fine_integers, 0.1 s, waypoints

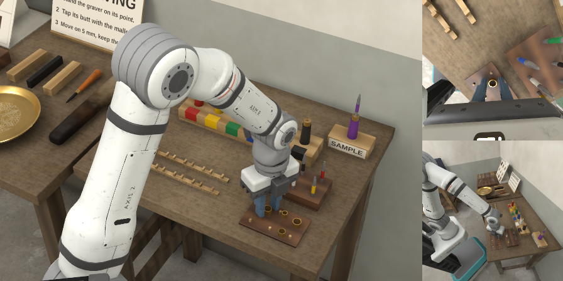R 312 -353 21, 0 0 -100, 40 -92 0, 26. Base. Camera -566 -135 1039, 73 -8 -68, -12 -99 -1
31217,-35279,2118,-30759,-6375,9,2647,0,0,0

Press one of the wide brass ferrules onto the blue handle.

31206,-35253,2092,-30771,-6377,-1,847,-117,-8,4
